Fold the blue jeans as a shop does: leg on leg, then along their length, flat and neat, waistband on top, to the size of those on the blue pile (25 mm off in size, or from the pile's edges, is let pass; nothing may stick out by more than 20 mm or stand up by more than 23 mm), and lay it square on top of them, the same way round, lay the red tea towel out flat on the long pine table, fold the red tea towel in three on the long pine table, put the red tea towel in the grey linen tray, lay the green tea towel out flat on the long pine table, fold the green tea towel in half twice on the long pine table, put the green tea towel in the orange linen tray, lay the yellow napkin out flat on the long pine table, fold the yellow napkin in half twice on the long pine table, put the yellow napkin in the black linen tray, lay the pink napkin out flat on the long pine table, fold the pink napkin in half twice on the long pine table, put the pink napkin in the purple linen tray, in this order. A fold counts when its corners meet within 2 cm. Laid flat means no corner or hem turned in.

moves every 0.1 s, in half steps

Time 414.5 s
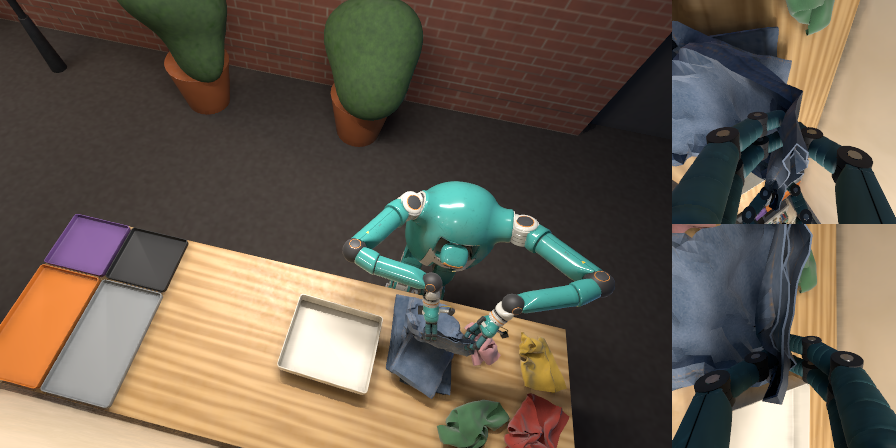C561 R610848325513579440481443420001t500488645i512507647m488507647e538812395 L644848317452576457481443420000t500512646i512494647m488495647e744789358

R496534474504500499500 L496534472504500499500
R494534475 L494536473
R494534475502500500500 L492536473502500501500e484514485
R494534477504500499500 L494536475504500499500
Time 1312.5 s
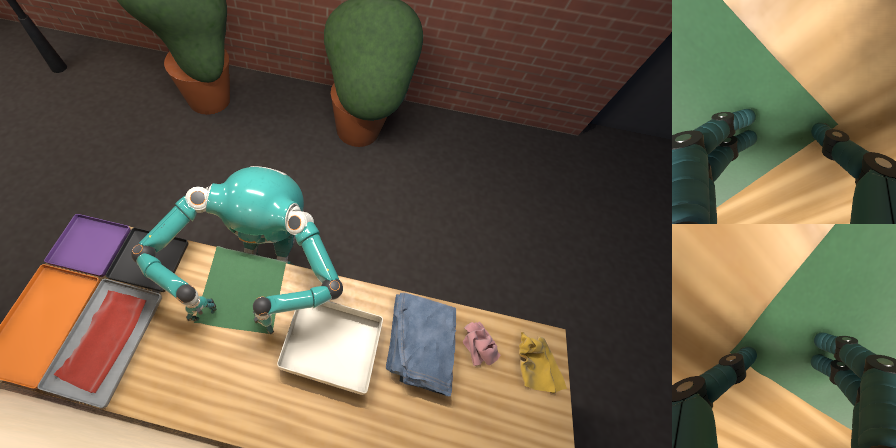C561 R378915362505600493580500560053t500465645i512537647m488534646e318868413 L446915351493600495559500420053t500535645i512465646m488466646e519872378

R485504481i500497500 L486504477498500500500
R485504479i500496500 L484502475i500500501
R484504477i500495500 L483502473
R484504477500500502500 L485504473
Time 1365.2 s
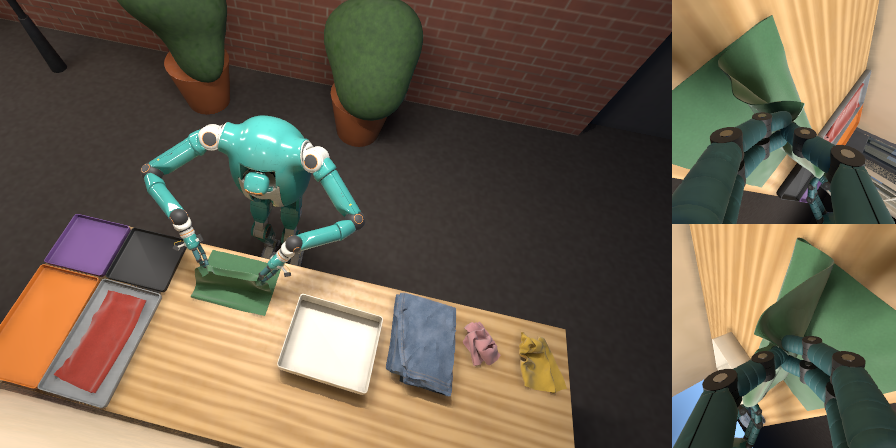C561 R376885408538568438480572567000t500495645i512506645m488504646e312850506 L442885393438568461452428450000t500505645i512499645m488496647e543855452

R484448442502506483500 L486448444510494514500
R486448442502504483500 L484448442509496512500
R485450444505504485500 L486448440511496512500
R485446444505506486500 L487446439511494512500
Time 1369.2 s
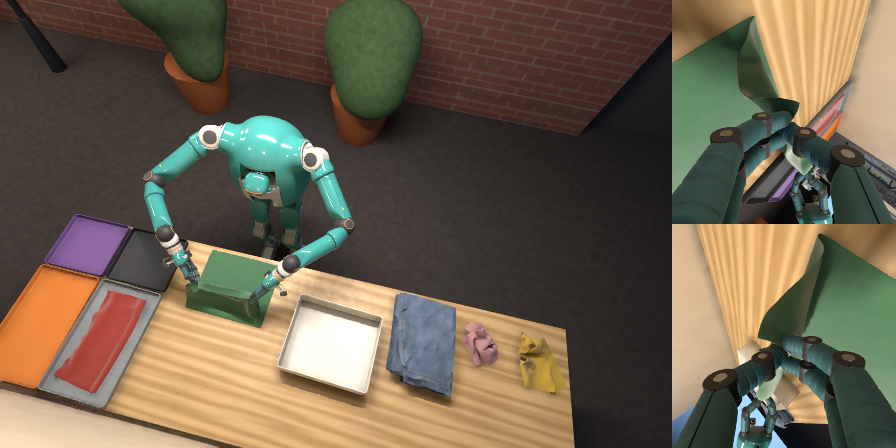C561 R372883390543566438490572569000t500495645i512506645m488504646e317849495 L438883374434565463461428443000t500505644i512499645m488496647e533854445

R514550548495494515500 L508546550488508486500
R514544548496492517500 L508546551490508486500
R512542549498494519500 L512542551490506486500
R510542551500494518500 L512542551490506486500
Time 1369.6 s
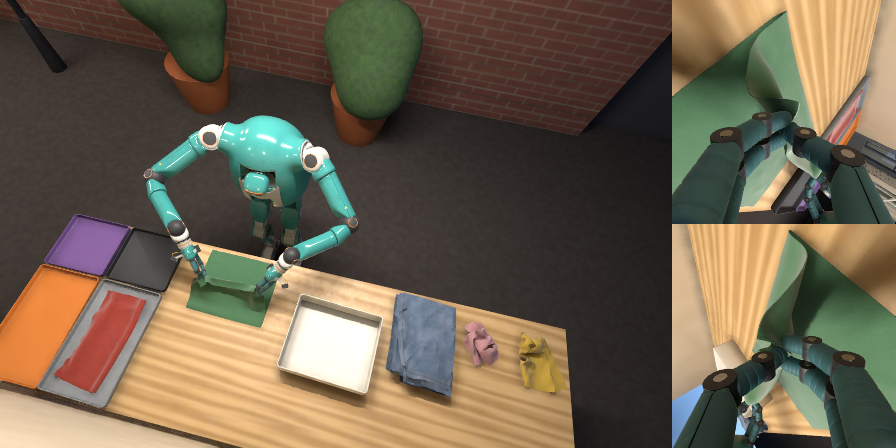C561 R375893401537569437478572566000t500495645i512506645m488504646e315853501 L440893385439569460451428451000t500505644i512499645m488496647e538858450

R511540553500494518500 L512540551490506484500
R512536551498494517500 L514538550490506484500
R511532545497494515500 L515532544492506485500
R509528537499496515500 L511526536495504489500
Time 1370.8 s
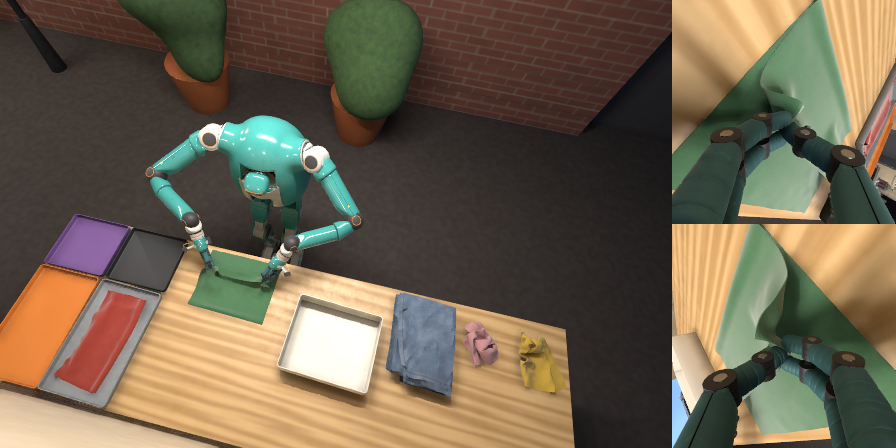C561 R378905415527574439461567563000t500495645i512506645m488504646e314857508 L444905400448574457437433461000t500505644i512499645m488496647e543862456

hold
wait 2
R500500500499498502500 L500498498498502499500
R500498498497496505500 L500498498495504497500
R500498498496494507500 L500498498495506495500
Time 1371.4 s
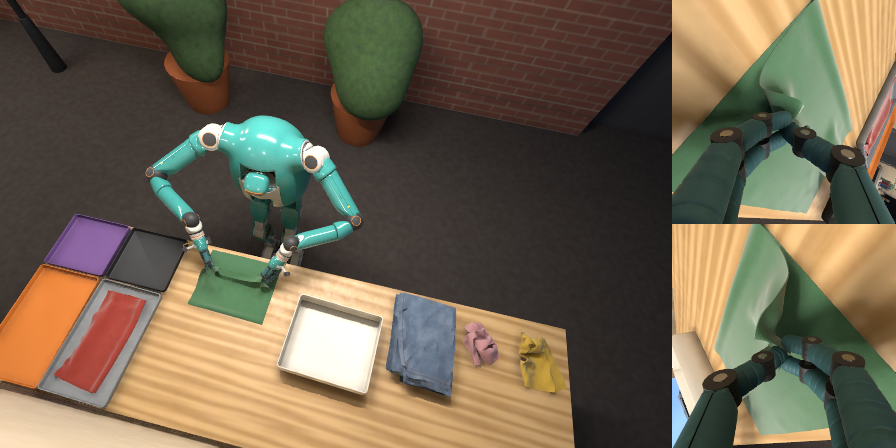C561 R378904415527574438459567562000t500495645i512506645m488504646e314857508 L444904400448574456436433463000t500505644i512499645m488496647e543862456

R500496498496492509500 L499496496492510494500
R499496496495490514500 L499496496489512490500
R499496496494488516500 L497496497487512489500
R500496498494486516500 L497496497487514489500
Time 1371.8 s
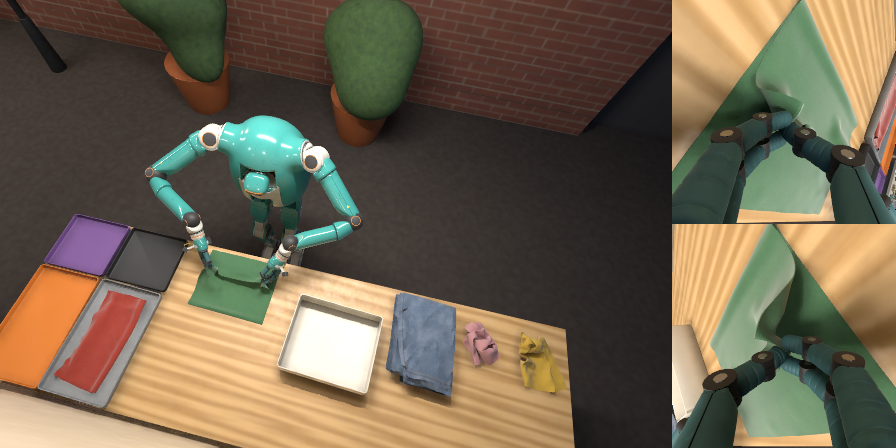C561 R378904415525574437449565556000t500495645i512506645m488504646e314856507 L444904399450574455429435473000t500505644i512499645m488496647e542860454

R500496498494486516500 L497496497487514489500
R499496496492486516500 L499498496487514489500
R499496496494486516500 L499496496487514489500
R499496496494486516500 L501496496485512489500
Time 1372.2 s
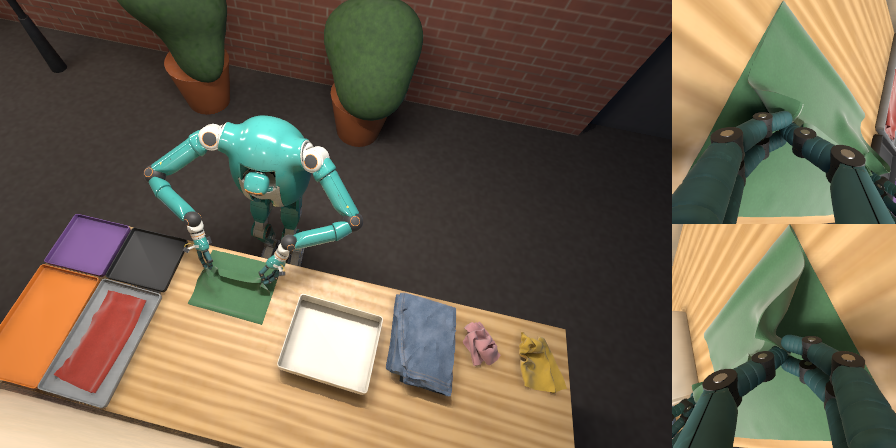C561 R378903414523573436436561547000t500495645i512506645m488504646e313854505 L443903398451573453421439487000t500505644i512499645m488496648e542858452

R499496496494488516500 L501498498485512489500
R500498498494488516500 L500498500487514489500
R500500498494486516500 L500498498487514489500
R500500498494486516500 L500498498487514489500
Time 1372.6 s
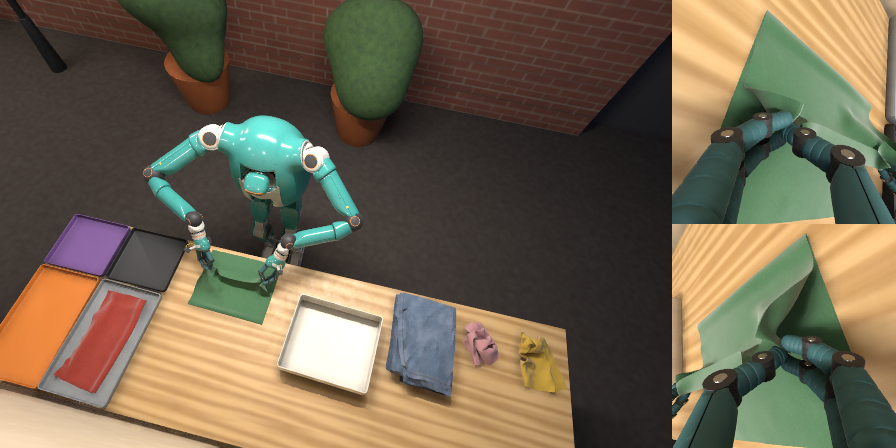C561 R378902413520573434425554537000t500495645i512506645m488504646e313852504 L443902398452572450416446501000t500505644i512499645m488496648e542857452

R500498498494486516500 L500498498489514488500
R500498498496486517500 L500498500491514488500
R500498498500486516500 L500500500492514485500
R500498498500486516500 L500498500492514485500
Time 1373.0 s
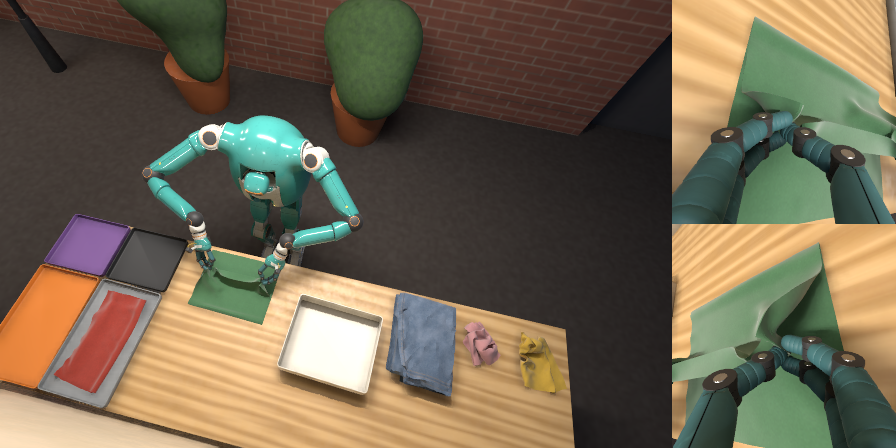C561 R378902413519573434415546527000t500495645i512506645m488504646e313850502 L443902397454573450412454514000t500505644i512500645m488496648e541854450

R498500499500486516500 L500498500492514485500
R498500500500486516500 L500498500492514485500
R500498500500486516500 L500498498492514485500
R500498500500486516500e501478485 L500500498492516485500
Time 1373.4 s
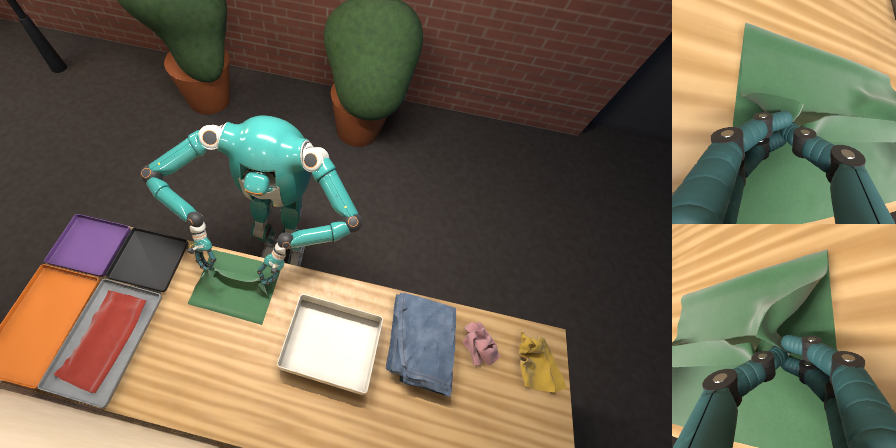C561 R378902413516575436408535517000t500495645i512506645m488504646e313847500 L443902397457575450410465526000t500505644i512500645m488496648e540851447

R500496498500486516500e501478485 L500500498492516485500
R500498500500486516500 L501500498492514485500
R500500500502486516500 L502500500492514485500
R500500498500484516500 L500498500492514485500
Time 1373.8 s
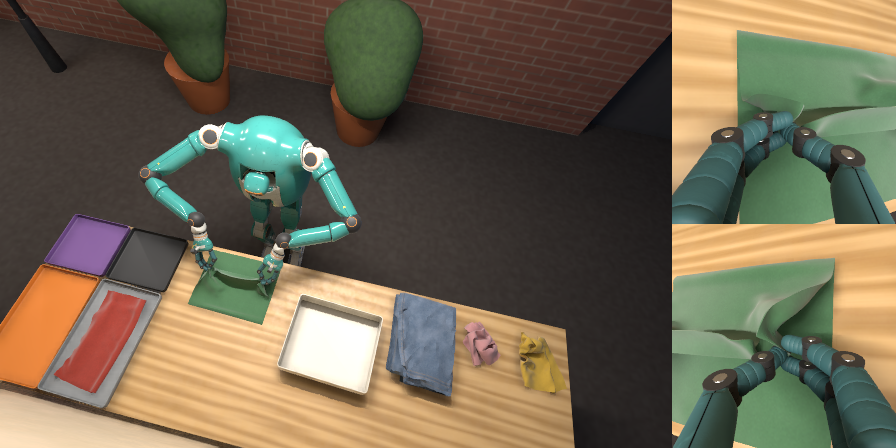C561 R378901412514577438403523507000t500495645i512506645m488504646e314844497 L443902397459577450410477538000t500505644i512500645m488496648e538849445

R500500498500486516500 L500498500492514485500
R500500500500488516500 L500500500494512485500
R498500500501490514500 L502500500495510489500
R498500500500492510500 L502500500496508493500
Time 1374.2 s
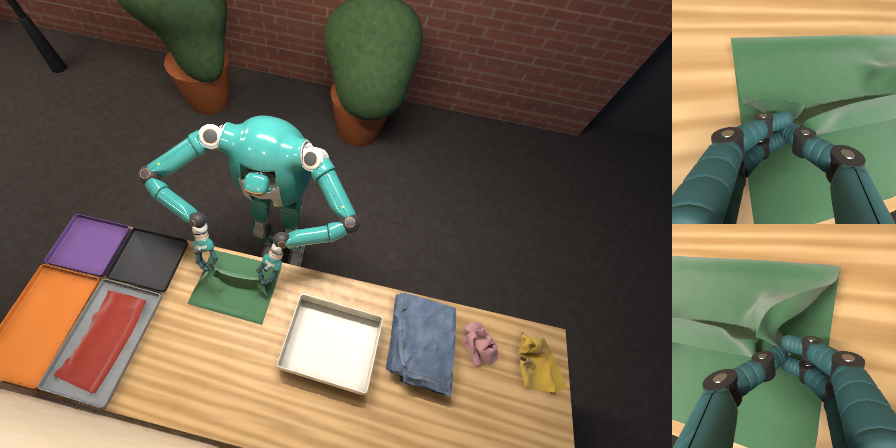C561 R378902412511578439401512497000t500495645i512506645m488504646e315842495 L442901397462578450413488547000t500505644i512500645m488496648e537846444

R498500500499494506500 L502500500497506495500
hold
hold
hold
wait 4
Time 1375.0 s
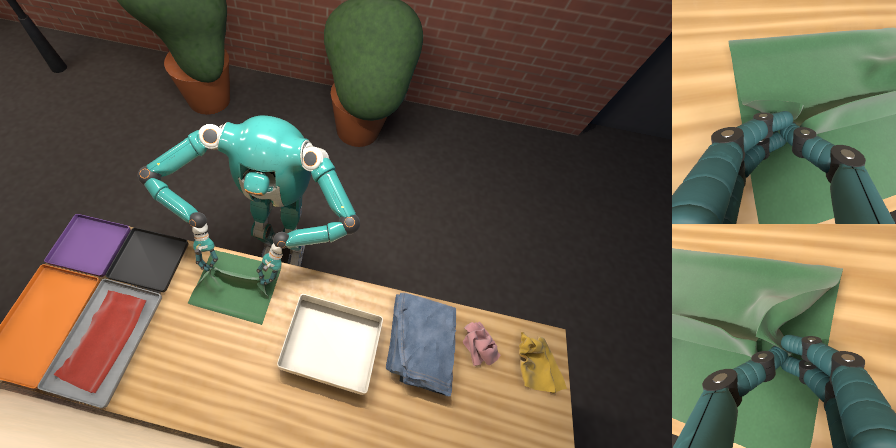C561 R378901412511578439401509494000t500495645i512506645m488504646e315841494 L442901397463578450414490550000t500505644i512500645m488496648e536846443

R496500499500500502500 L502500500500502498500
R498500499499498504500 L500500500497504497500
R500500500499494506500 L502502500496506493500
R500502502498492509500 L502502501494508491500
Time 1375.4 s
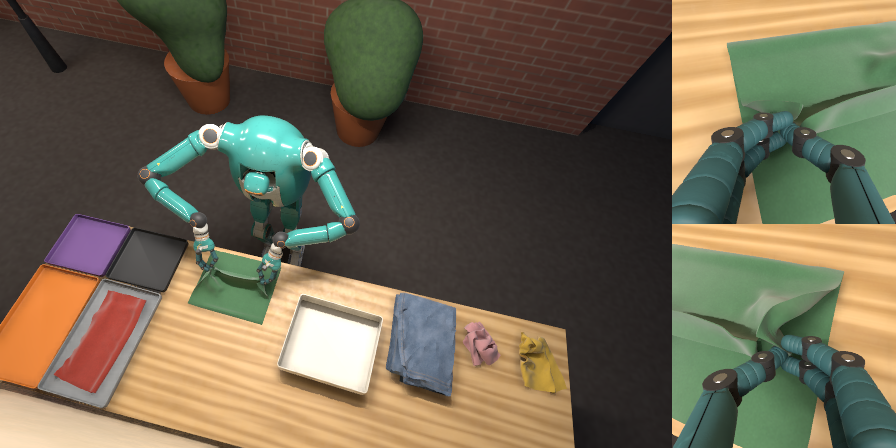C561 R378901412510578439401506491000t500495645i512506645m488504646e315841494 L442902397464579450415494553000t500505644i512500645m488496648e536846443

R500502500497490513500 L500500500492510492500
R500502500497488515500 L500500500491512490500
R500500500497488515500 L500500500491512488500
R500500500497488513500 L498500500491512488500
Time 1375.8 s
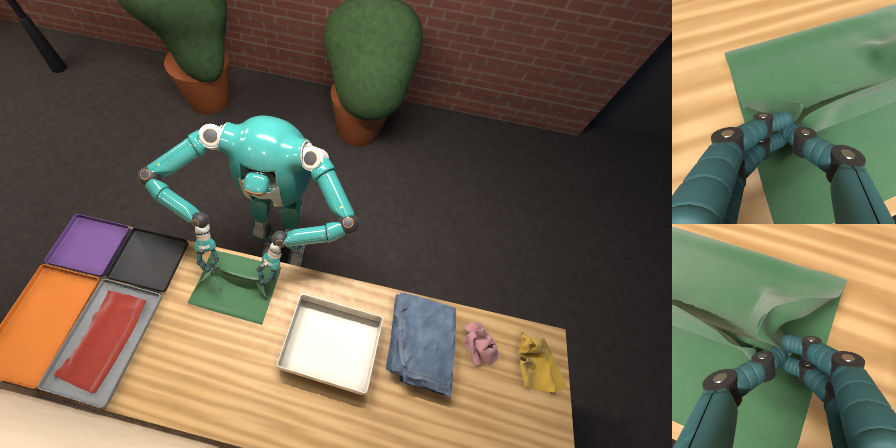C561 R379902412508578438402495482000t500495645i512506645m488504646e316840492 L442902397465578448420505560000t500505645i512500645m488497647e535845442

R500500500497488513500 L498500500491512490500e494486491
R500500500497488515500 L500500500491512490500e496486493
R500500500497486515500 L500500500491514488500
R500500500497486515500 L500500502491514488500
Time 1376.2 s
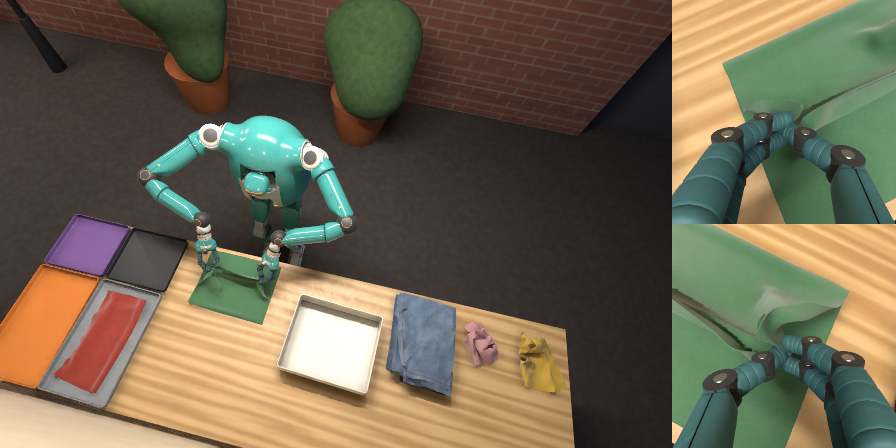C561 R379902412506577437405485473000t500495644i512506645m488504646e316839491 L441902397466577446427515567000t500505645i512500645m488497647e534842440

R500502500497488515500 L500498502491512488500
R500502502497488515500 L500498500491512488500
R500500500497488515500 L500500500491514488500
R500498500497488515500 L500500502491514490500
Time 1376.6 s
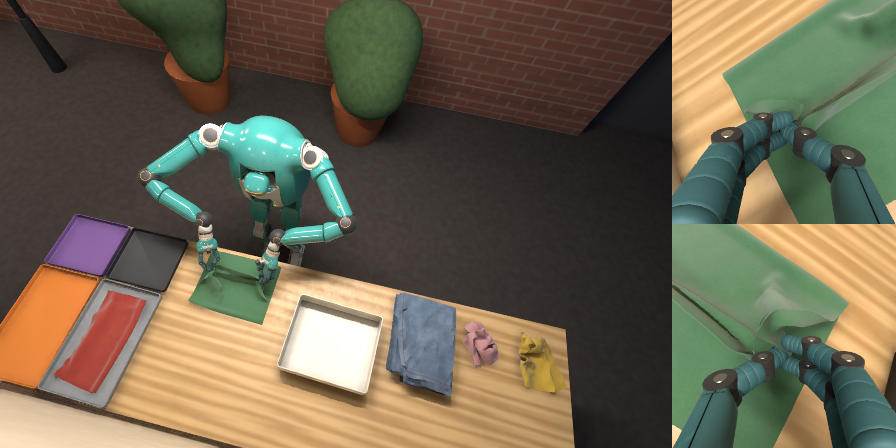C561 R380902412504576435410475465000t500495644i512506645m488504646e317838490 L441901397468576444436526572000t500505645i512500645m488497647e532841440

R498500500497488513500 L500500500491512490500
R499500502498490511500 L500502500492508492500
R498500500498494509500 L500502500494506493500
R498500500499496506500 L502502501497504495500
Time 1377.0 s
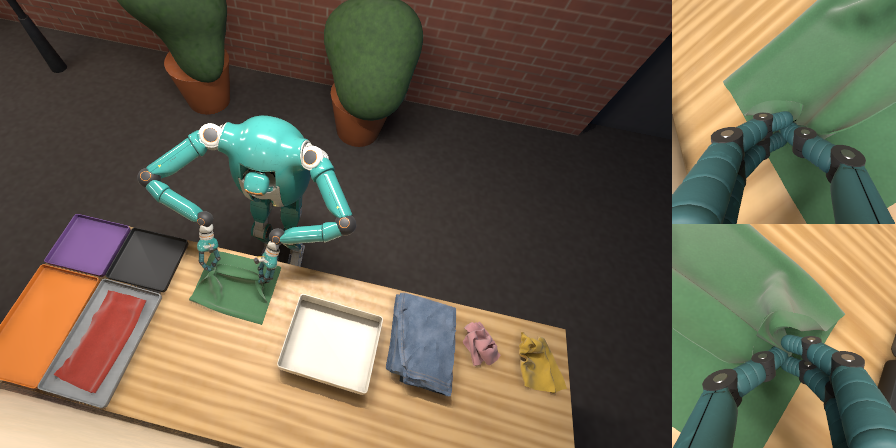C561 R380901412503575434414468459000t500495644i512506645m488504646e318837489 L441901397468575442442532575000t500505645i512500645m488497647e532840439

R498502500
hold
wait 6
L504500499500500500500
hold
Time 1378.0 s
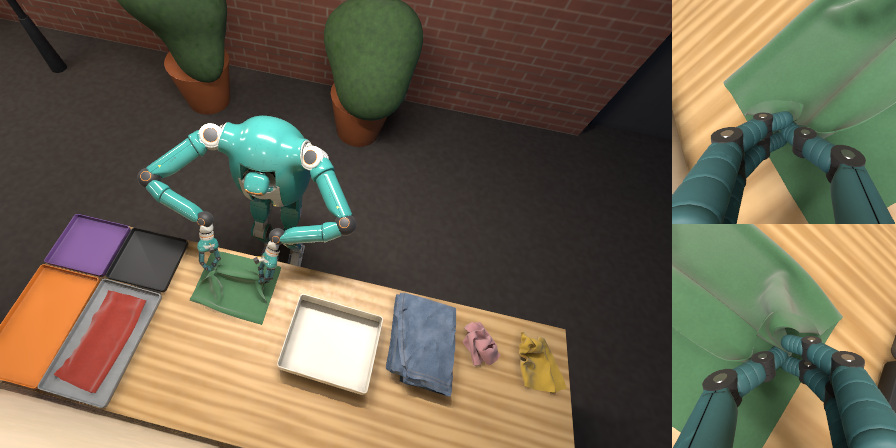C561 R380902412503576435415467459000t500495644i512506645m488504646e318837489 L441901398468575442442533575000t500505645i512500645m488497647e532840439

R496500501500502498500 L504502499502498501500
R496500501501506496500 L502502500505494503500
R497502503502510493500 L502502501505490505500
R499502502504512491500 L503502503506488507500
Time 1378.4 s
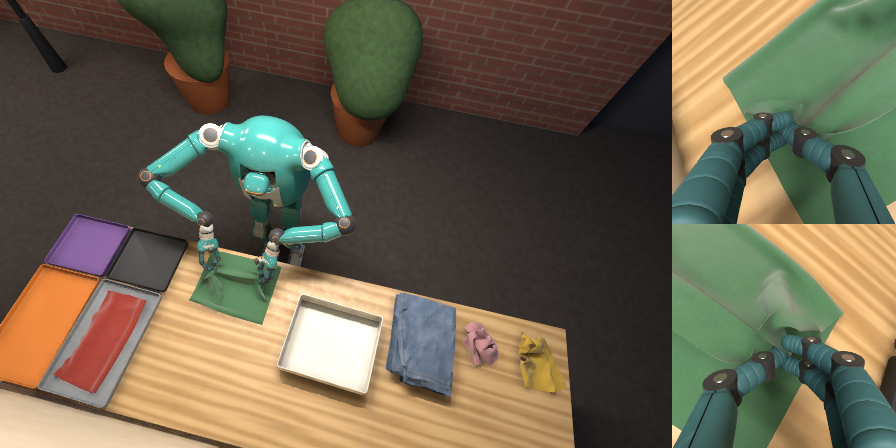C561 R380902412503576435412471463000t500495644i512506645m488504646e318838489 L441902398469576443438529573000t500505645i512500645m488497647e531841439

R499504502503514489500 L503502503508486508500
R497504503505516486500 L500502502511484510500
R497504505505518486500 L501502504511484512500
R499502502505518486500 L501502504511484512500
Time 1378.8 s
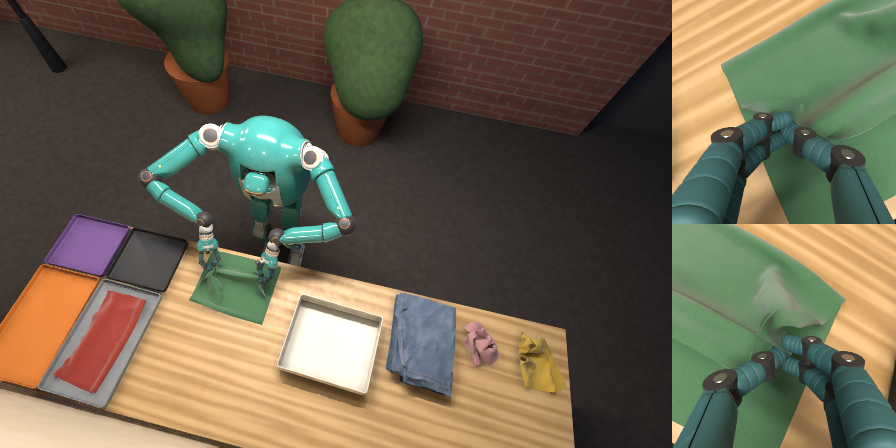C561 R380902413503578438406481473000t500495644i512506645m488503646e318839490 L441902399469578446428518567000t500505644i512500645m488497647e532843440

R501502504505516486500 L503502503511482510500
R501504504503516487500e500502500 L500502502511482510500
R501504504503518487500e500502500 L499504502509484510500
R500502502505516486500e500506502 L499504504509484510500
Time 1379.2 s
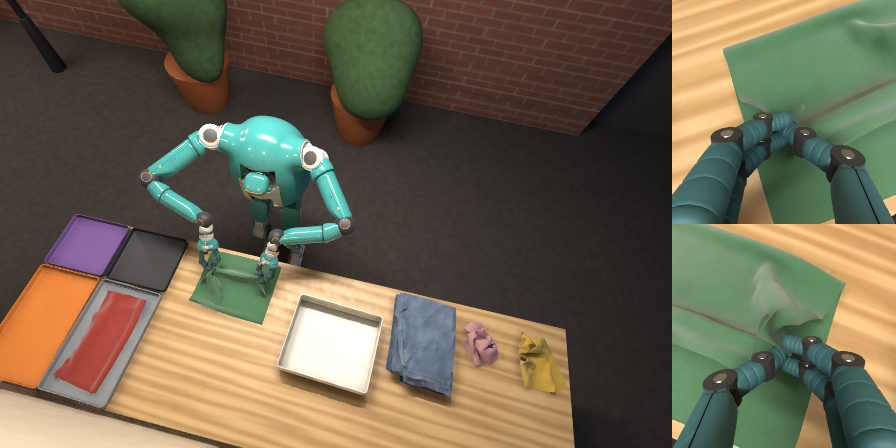C561 R380903414503580440402492484000t500495644i512506645m488503646e318840490 L441903399470580447419508558000t500505644i512500645m488497647e532845440

R501502504505516486500 L501504504511484510500
R501504506505516486500 L501502504511484510500
R503502505503516487500 L501502504509484510500
R503502505503516487500 L501504506509484510500
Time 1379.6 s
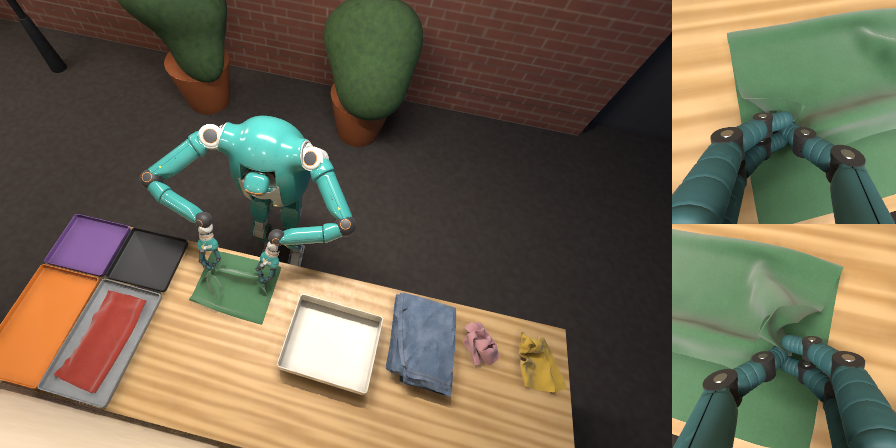C561 R380904415504581442400502496000t500495644i512506645m488503646e318842491 L442904400470581450412498548000t500505644i512500645m488498647e532847441

R501504506505516486500 L501504506511484510500
R499504506505518486500 L501504504510484508500
R499504504503518487500 L501504504508482508500
R501504506503518489500 L501504506508482508500
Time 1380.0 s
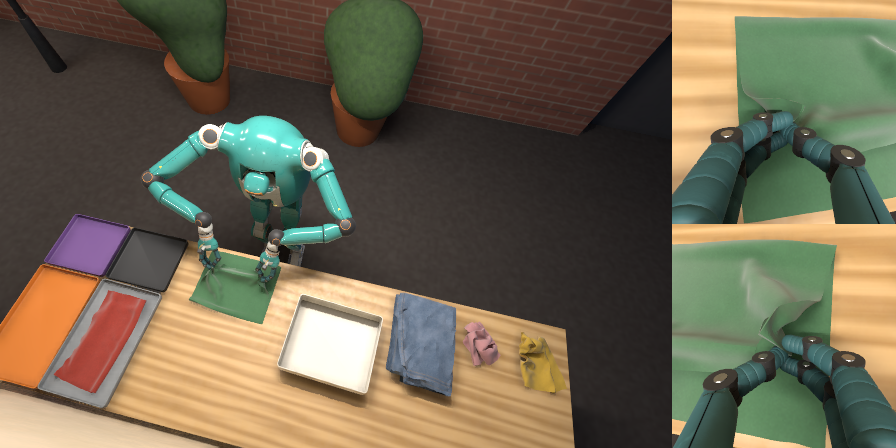C561 R380905416504583444401512510000t500495644i512506645m488502646e317844492 L442904401471583452407489536000t500505644i512500645m488498647e532849442

R503502505505518488500 L503504505510482508500
R503504505505518488500 L501504504511482510500
R501504504503518489500 L499504504509482510500
R501504504503518489500 L499504506508482508500
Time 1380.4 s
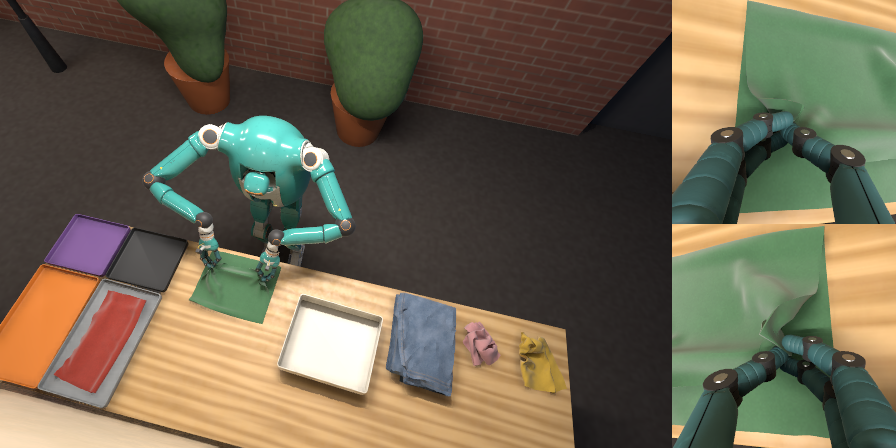C561 R381905417504584446405519523000t500495644i512506645m488502646e318847492 L442905402472584454405480522000t500505644i512500644m488498647e532851443

R501504506503516489500 L501504506510482508500
R501506506505516486500 L503504505510482508500
R501506506505518486500 L503504505508484508500
R502506508505518488500 L502504508508484508500
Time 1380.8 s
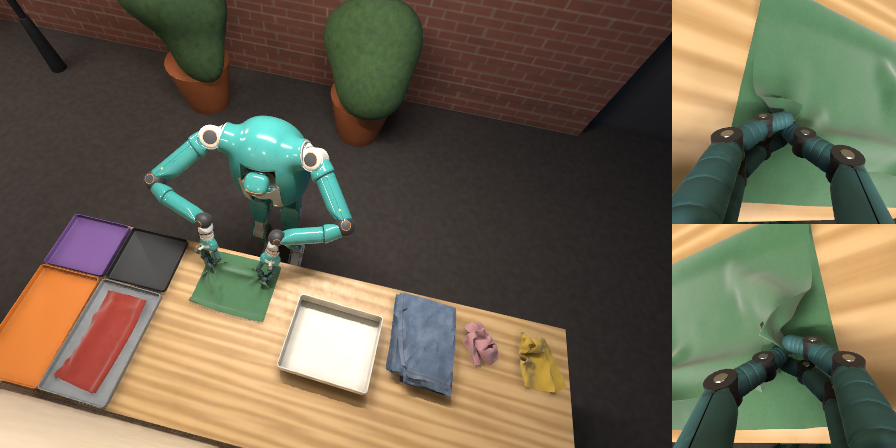C561 R381907419505586449411527536000t500495644i512507646m488502646e318849493 L443906404472586456404473508000t500505644i512500644m488498647e532854444

R502504508503518489500 L502504508510482508500
R502504508503516489500 L502502508510482508500
R501504506504514491500 L502504508508486508500
R501502504502512493500 L501504506506490507500
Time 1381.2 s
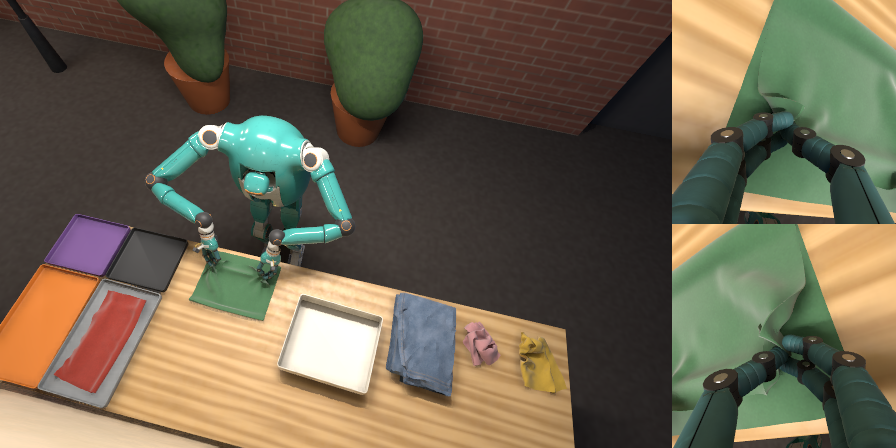C561 R381907420506587451418532547000t500495644i512507646m488502646e319851494 L443907405472587459406467495000t500505644i512500644m488497647e532856445

R501502504501508494500 L501502504503492503500
R501500504501506496500 L500500502502494501500
R499500502 L500500502
hold
hold
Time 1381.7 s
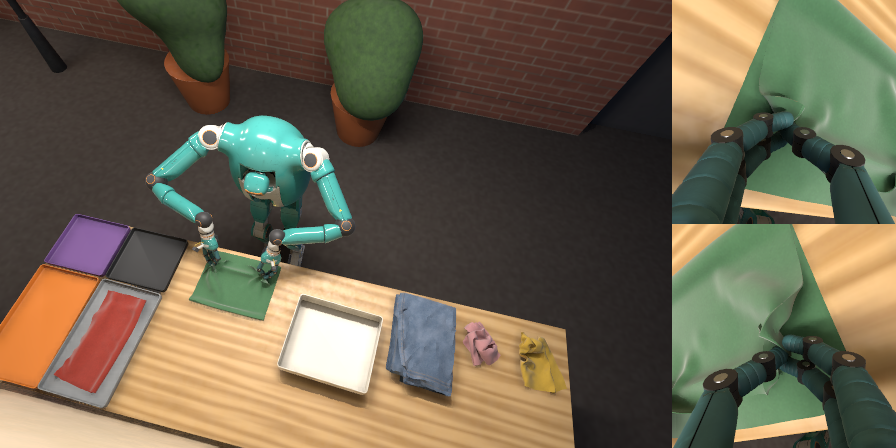C561 R381908421506587451420534550000t500495644i512507646m488502646e318852495 L443907406472587459406466492000t500505644i512500644m488497647e532856445

hold
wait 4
R499500504502502500500 L500500502502498501500
R498500509501504498500 L503502505502496501500
R497500515503506495500 L504502509504494501500
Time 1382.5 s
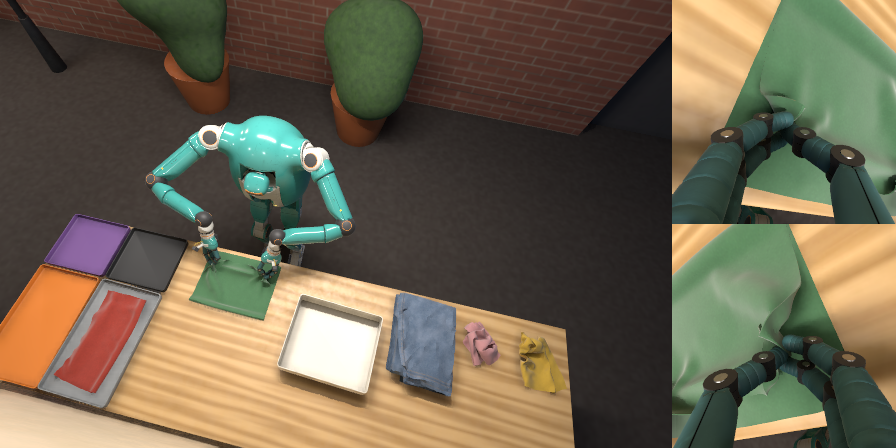C561 R381908422506587452422534552000t500495644i512507646m488502646e318852495 L444908407473587460407466489000t500505644i512500644m488497647e533857446

R498502519503506495500 L505502511505492503500
R500502518503508495500 L505502511505492503500
R499502515505508495500 L504504509507492502500
R501502512507508496500 L504502507507492502500
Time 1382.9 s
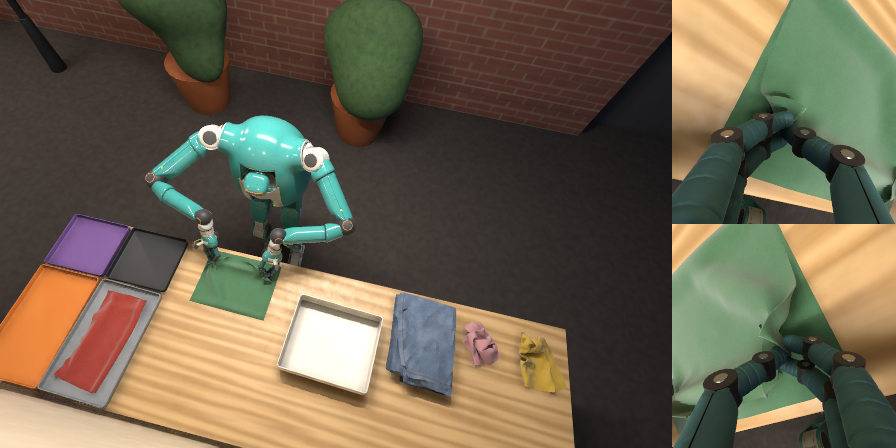C561 R381908426507589454426535557000t500495644i512507646m488502646e317853497 L445908409473588462408464482000t500505644i512501644m488497647e533858447

R500504510505508497500 L504504507506492501500
R502508508505508497500 L504506507508492498500
R500510508508510498500 L501508506508492498500
R501510506508510498500e504500493 L501508504506492499500
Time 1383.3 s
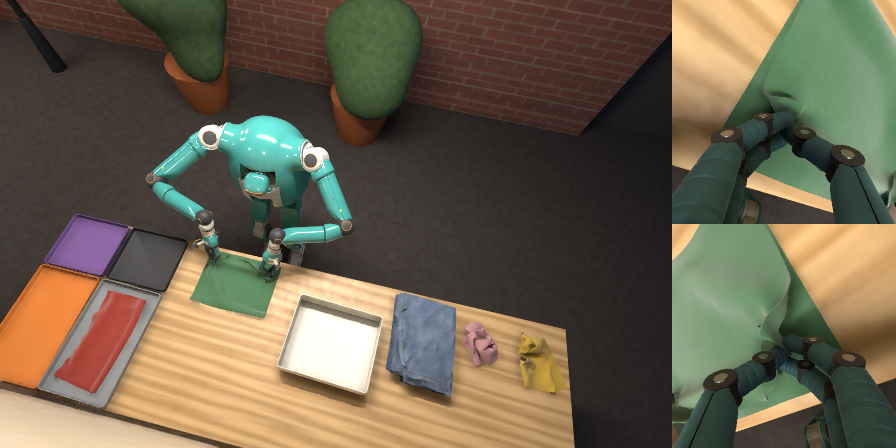C561 R381910428506591458430534564000t500495644i512507646m488502646e318854497 L445909410476590465409466475000t500505644i512501644m488497647e533858447

R503510503506508499500 L503510503506490499500
R500508502504506499500 L500508502506492499500
R500506502504504499500 L499508502504496501500
hold
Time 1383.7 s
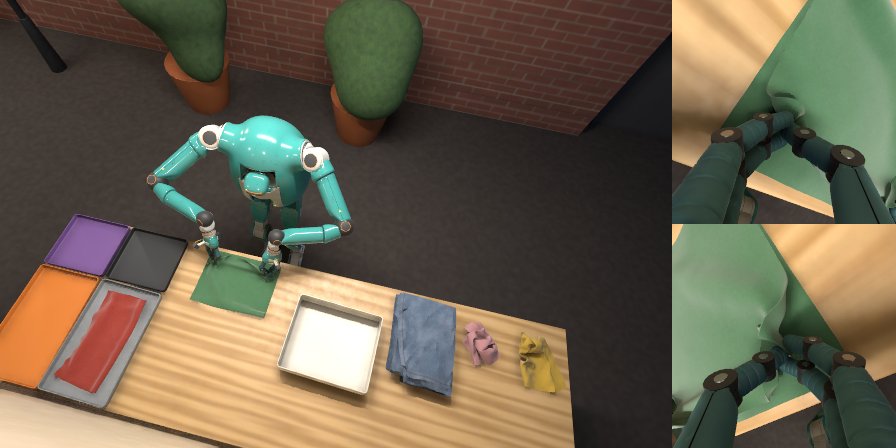C561 R381911428505592461433532567000t500495644i512507646m488502646e319854496 L445911411477592467410467470000t500505644i512501644m488498647e531860447

R500500500
R500500500500502500500
hold
hold
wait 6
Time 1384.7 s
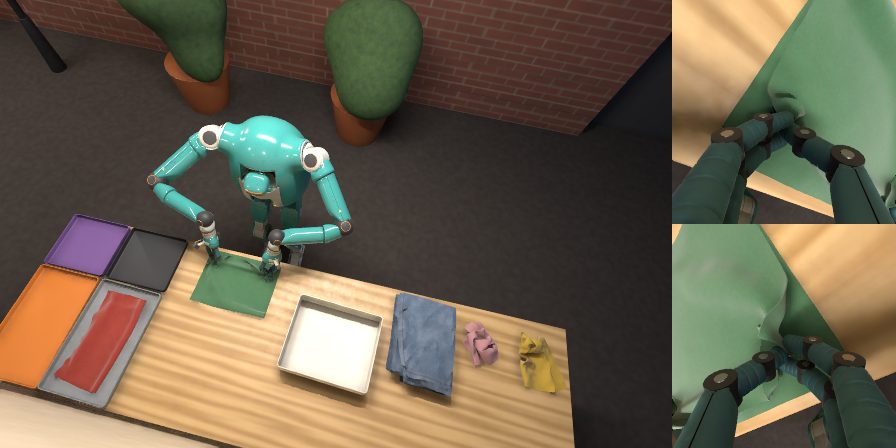C561 R381911428505592461434532568000t500495644i512507646m488502646e319854496 L445911411477592467410467470000t500505644i512501644m488498647e531860447

R498498500502500500500t500521487i500483491m500485491 L502500500501498498500t500478487i500513493m500519489
R499498502504500499500t500509494i500494496m500497496 L506500501505498497500t500491493i500501497m500506494
R497500503506502501500t500488500i500511500m500515500 L506502501507498496500t500512500i500483502m500486499
R497502503510502500500t500476501i500520501m500524501 L508502500509498496500t500518501i500472503m500482499
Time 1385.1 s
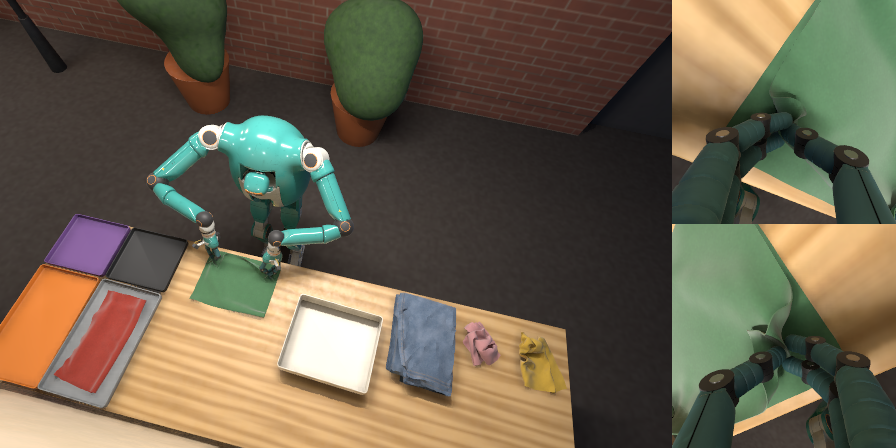C561 R381912429504593464434530569002t500491644i512511645m488509645e319854495 L446912411480593470410470468000t500509643i512494644m488492646e531859446

R495502503515504501500t500475502i500521501m500525501 L509502502511496493500t500526502i500471504m500476500
R495502505515504501500t500484501i500514501m500516501 L509502502513496493500t500518502i500482502m500483501
R496502507515504501500t500494500i500505500m500507500 L509504504515496492500t500508500i500493500
R496502507516504500500t500499500m500501500 L509502504515496492500m500497500
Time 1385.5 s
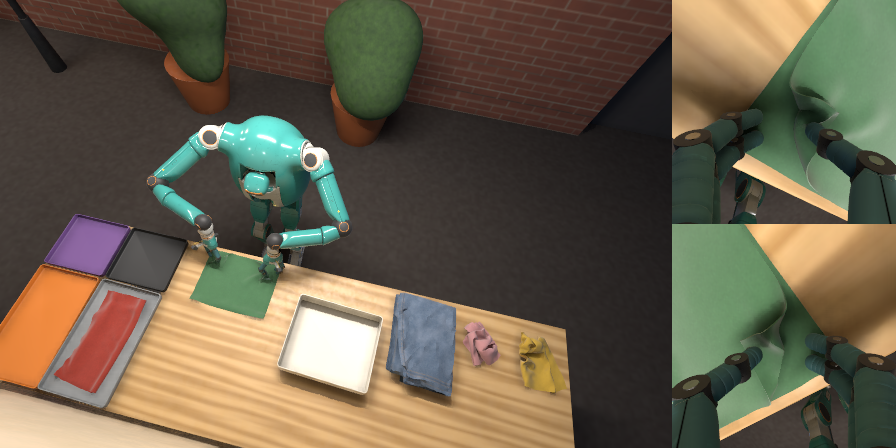C561 R380912430503597475436522574040t500470645i512528646m488528646e320852493 L449912412486597479410479462040t500529645i512472647m488472647e529858445

R496502507516504500500 L509500504513496493500
R496502507517502502500t500501500 L507500504513498493500
R496500507517502502500 L507500504514498490500
R498500507515502503500 L505498505514498488500
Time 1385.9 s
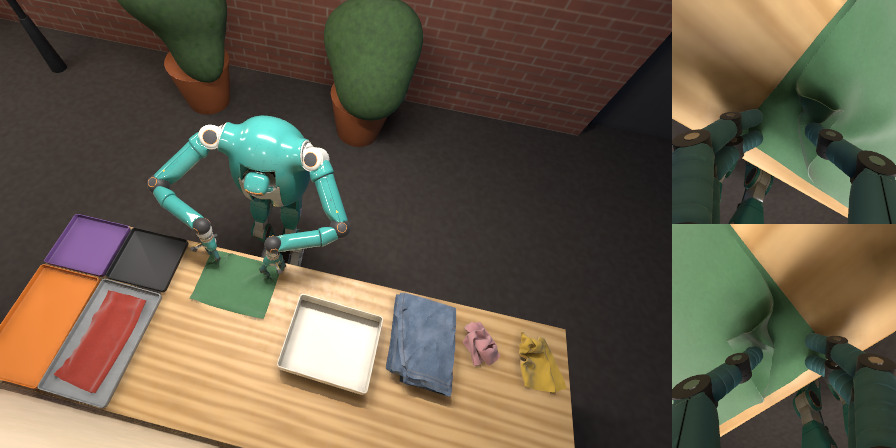C561 R379912432502599487438511577040t500471645i512528646m488528646e322851490 L451912413492599489410488459040t500529645i512472647m488472646e527857443

R497500505515502503500 L503498505512498489500
R497500505515502505500 L505500503512498491500
R497500505515502505500 L504500501512498491500
R497500505515502503500 L505500503514498488500
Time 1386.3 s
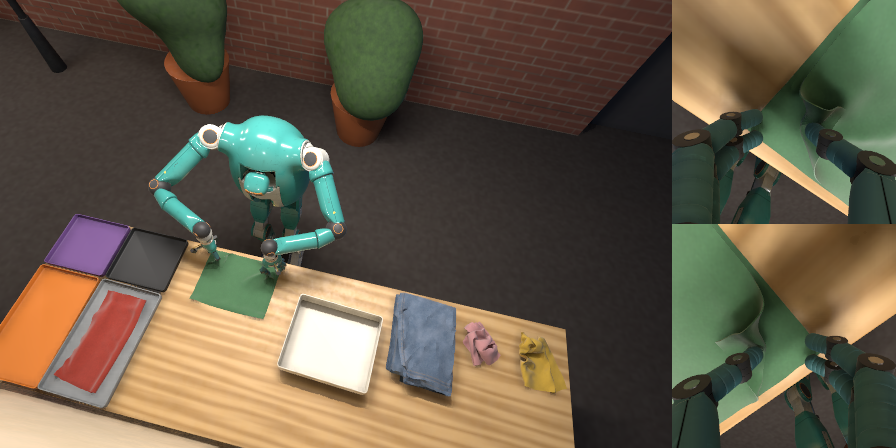C561 R378912434499600498438501579040t500471645i512528646m488528646e324851487 L452912414500600498410499457040t500529645i512472647m488472646e523856441

R496500507517504502500 L505500505514498488500
R494500510517504504500 L508498506512498491500
R495500514513502503500 L513500509510496491500
R492500518509502502500 L518502514507496494500
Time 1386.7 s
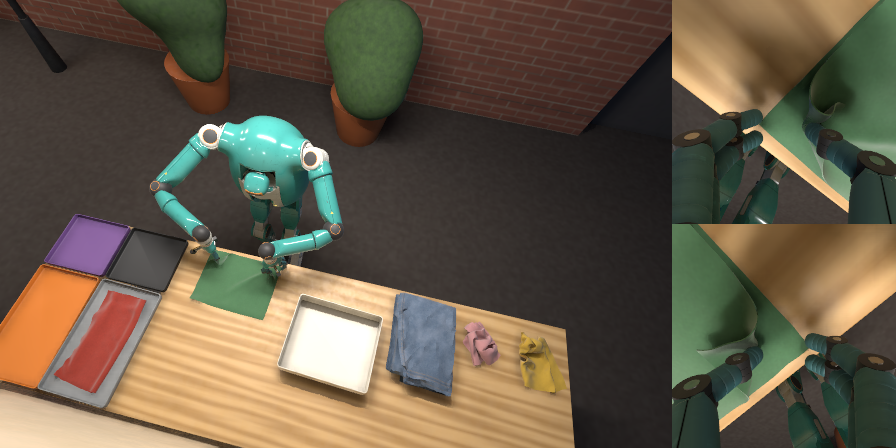C561 R377912436497600509440491580040t500471645i512528646m488528646e326850484 L454912416506600507411509455040t500529645i512472647m488472646e520855439

R483498531505502503500 L525500525503498495500
R479498540502502501500 L535500533501498498500
R480498544502504501500 L539502534501496498500
R483498539 L538502530
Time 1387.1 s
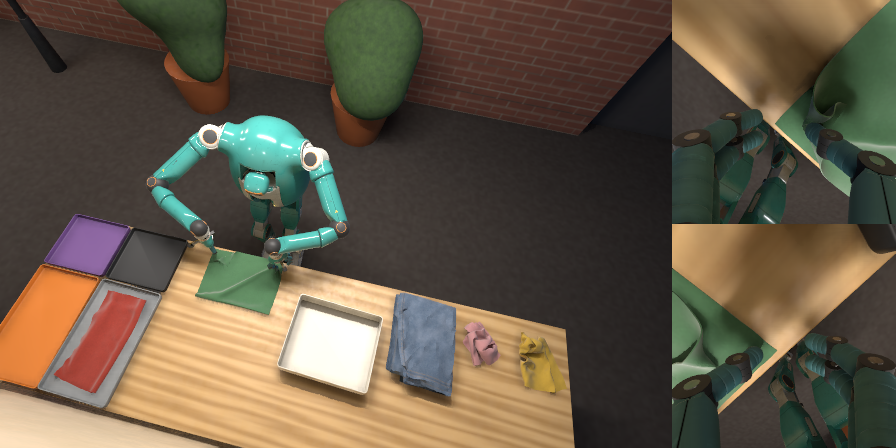C561 R373912445496599511442488581040t500471645i512528646m488528646e322849489 L461912423508599508412511453040t500529645i512472647m488472646e526855442

R487494530498502500500 L530496524498498500500
R491490523493502498500 L521488518497498503500
R494478518491502496500 L515476513496498507500
R494468516491500496500 L511466512494500508500
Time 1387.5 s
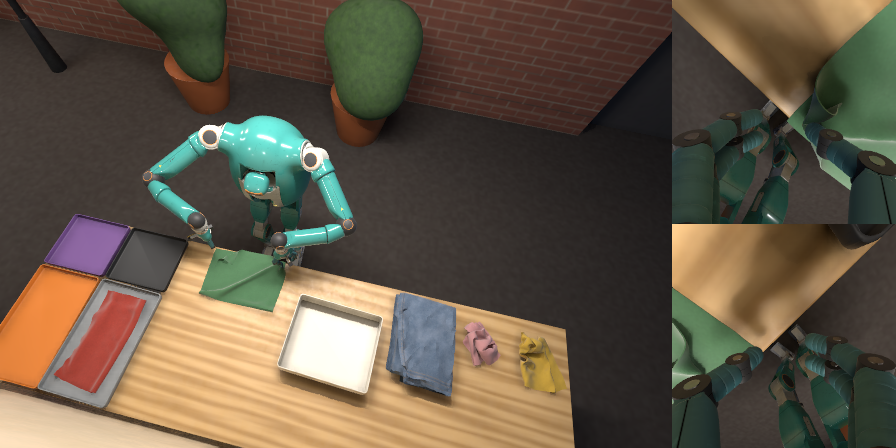C561 R371908449498600506443494582040t500471645i512528646m488528646e317848495 L466908426505600505412506452040t500529645i512472647m488472646e534853445

R495462512491500496500 L508462508494500508500
R498462507493500498500 L505464503494500508500
R499470504495500497500 L502472500495500505500
R498480500496500499500 L502480500
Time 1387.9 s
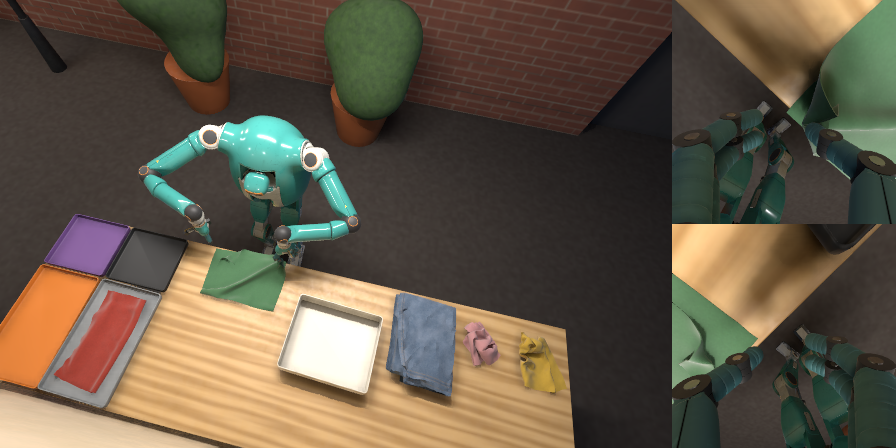C561 R370901451500600501443499582040t500471645i512528646m488528646e313843498 L466902427500600500412500452040t500529645i512472647m488472646e538850446

L500488500
R500496498 L500496500500500500500
hold
hold
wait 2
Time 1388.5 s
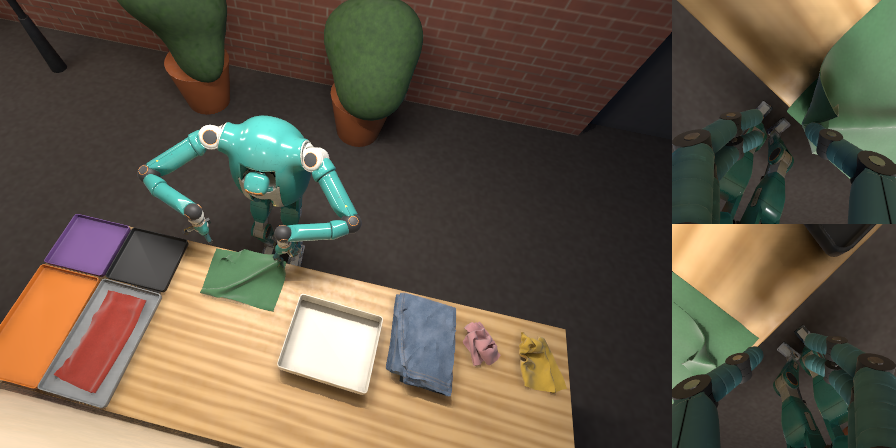C561 R370900451500600500443500582040t500471645i512528646m488528646e313843498 L466901427500600500412500452040t500529645i512472647m488472646e538849446

L490502494
L481504488
L471504480
L465504473
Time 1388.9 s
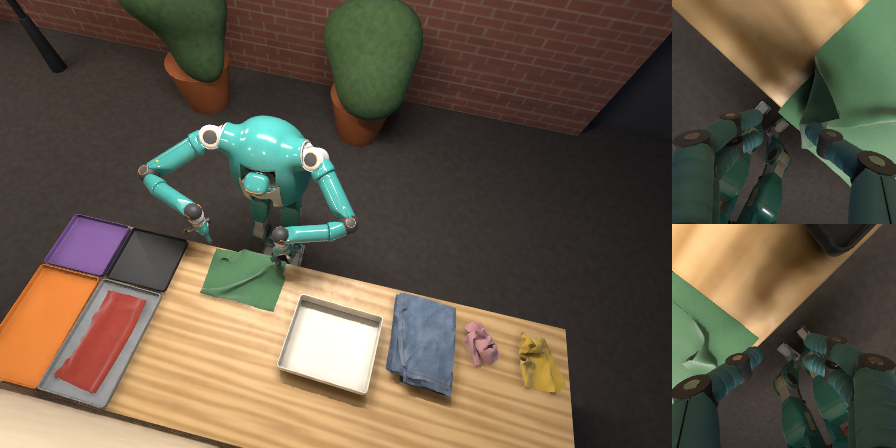C561 R370900451500600500443500582040t500471645i512528646m488528646e313843498 L463901425500600500412500452040t500529645i512472647m488472646e535850444

L460502471
L458500469
L459500467498502500500
L461502464498506500500
